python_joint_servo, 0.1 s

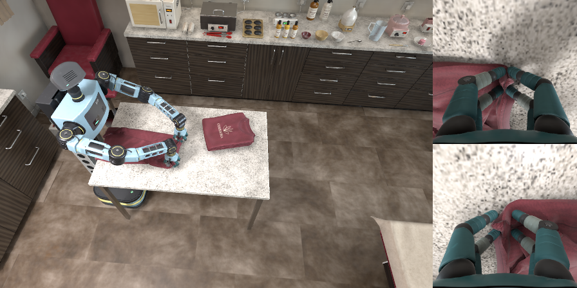R joints 75 9 -93 46 -95 79 38, 568 -90 17, -7 0 -100, -100 0 7, 22, tips 18 -19 131, 19 19 131, -19 19 131, -19 -17 131. L joints 64 10 -68 46 -117 87 32, 575 118 16, -7 0 -100, 100 0 -7, 1, tips 19 11 128, 19 -6 127, -19 -9 128, -19 9 127. Torso joints 703. Base. Camera 985 -906 1540, -8 56 -83, 99 16 1
right.servo_j([1.303, 0.158, -1.623, 0.809, -1.658, 1.379, 0.666])
right.gripper.move(0.022)
right.move_thumb(0.018, -0.019, 0.131)
right.move_index(0.019, 0.019, 0.131)
right.move_middle(-0.019, 0.019, 0.131)
right.move_ring(-0.019, -0.017, 0.131)
left.servo_j([1.125, 0.179, -1.187, 0.804, -2.046, 1.526, 0.560])
left.gripper.move(0.001)
left.move_thumb(0.019, 0.011, 0.128)
left.move_index(0.019, -0.006, 0.127)
left.move_middle(-0.019, -0.009, 0.128)
left.move_ring(-0.019, 0.009, 0.127)
torso.move(0.703)
base.move(0.000, 0.000, 0.000)

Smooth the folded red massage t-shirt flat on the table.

right.servo_j([1.300, 0.177, -1.626, 0.848, -1.660, 1.380, 0.685])
right.gripper.move(0.014)
right.move_thumb(0.018, -0.014, 0.131)
right.move_index(0.019, 0.015, 0.131)
right.move_middle(-0.019, 0.014, 0.131)
right.move_ring(-0.019, -0.013, 0.131)
left.servo_j([1.112, 0.195, -1.190, 0.838, -2.047, 1.529, 0.577])
left.gripper.move(0.000)
left.move_thumb(0.019, -0.005, 0.121)
left.move_index(0.019, 0.015, 0.115)
left.move_middle(-0.019, 0.015, 0.115)
left.move_ring(-0.019, -0.014, 0.114)
